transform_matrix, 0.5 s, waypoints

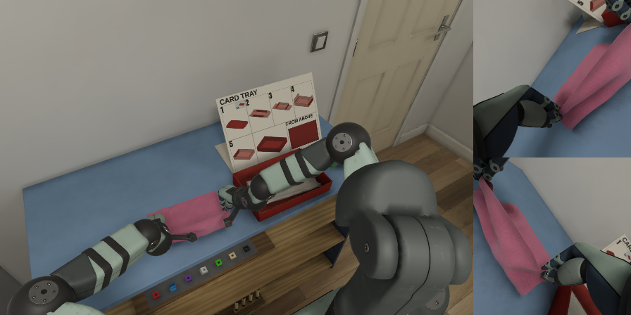R 554 -58 84, 13 2 -99, 98 16 13, 0, tips 12 35 105, 19 41 105, 4 43 106, -11 38 102. L 554 152 83, 13 -2 -99, -99 10 -13, 0, tips 12 -37 104, 20 -41 105, 3 -42 106, -11 -38 102. Base. Camera 8 190 911, 63 -33 -71, -46 -89 0
right matrix: -0.164 0.978 0.126 0.554 0.987 0.162 0.024 -0.058 0.003 0.128 -0.992 0.084; gripper: 0.000; thumb: 0.012 0.035 0.105; index: 0.019 0.041 0.105; middle: 0.004 0.043 0.106; ring: -0.011 0.038 0.102
left matrix: -0.098 -0.987 0.131 0.554 -0.995 0.096 -0.016 0.152 0.003 -0.132 -0.991 0.083; gripper: 0.000; thumb: 0.012 -0.037 0.104; index: 0.020 -0.041 0.105; middle: 0.003 -0.042 0.106; ring: -0.011 -0.038 0.102
base: 0.000 0.000 0.000

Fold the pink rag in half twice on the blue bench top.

right matrix: -0.148 0.989 0.017 0.594 0.989 0.148 0.003 -0.059 0.001 0.017 -1.000 0.084; thumb: 0.015 0.057 0.095; index: 0.016 0.028 0.099; middle: 0.004 0.036 0.102; ring: -0.011 0.039 0.102
left matrix: -0.097 -0.995 0.015 0.593 -0.995 0.097 -0.004 0.152 0.002 -0.016 -1.000 0.085; thumb: 0.015 -0.058 0.095; index: 0.016 -0.029 0.100; middle: 0.004 -0.034 0.102
